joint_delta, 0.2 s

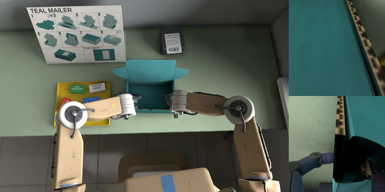R joints 94 2 -116 83 -62 -22 83, 501 -97 830, 46 -3 -89, 4 100 -1, 6, tips 0 -10 130, 0 12 130. L joints 94 7 -118 89 -59 -29 77, 511 128 831, 53 3 -85, 4 100 6, 23, tips 0 20 130, 0 -20 131. Torso joints 480. Base. Camera 158 55 1930, 30 -1 -96, -4 -100 0

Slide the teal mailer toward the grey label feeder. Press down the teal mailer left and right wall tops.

R501507520448500591448494t500502499i500497499 L503521520469513584455499t500500500i500501500 B500500500
